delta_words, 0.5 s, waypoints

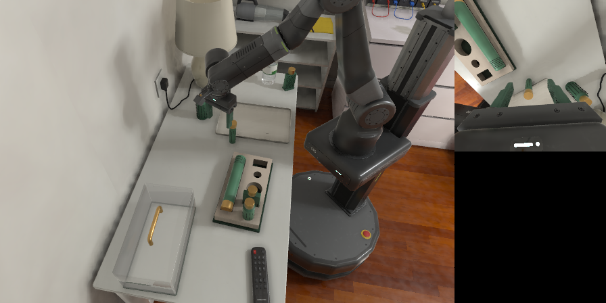R -23 774 782, 1 100 0, -81 0 59, 72. Base. Camera 945, 0 77 64, 100 -1 0

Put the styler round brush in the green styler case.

R left 74 down 16 away 183 cw 15 B500500500
